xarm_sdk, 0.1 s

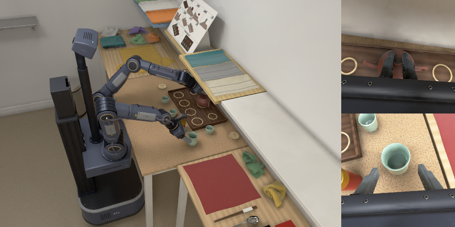R 459 -317 878, 64 -8 -76, -14 -99 -1, 76. L 710 -5 914, 74 4 -67, 5 -100 0, 15. Base. Camera -40 -1308 1993, 28 70 -65, 94 -34 3
right.set_servo_cartesian([459.1, -317.2, 878.0, -179.6, -40.2, -8.2])
right.set_gripper_position(587)
left.set_servo_cartesian([709.6, -4.7, 914.2, 179.9, -48.1, 3.2])
left.set_gripper_position(115)
base.move(0.0, 0.0, 0.0)

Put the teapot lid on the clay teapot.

right.set_servo_cartesian([459.1, -317.1, 878.0, -179.6, -40.3, -8.1])
left.set_servo_cartesian([709.2, -3.7, 911.3, 180.0, -48.1, 3.1])
left.set_gripper_position(86)
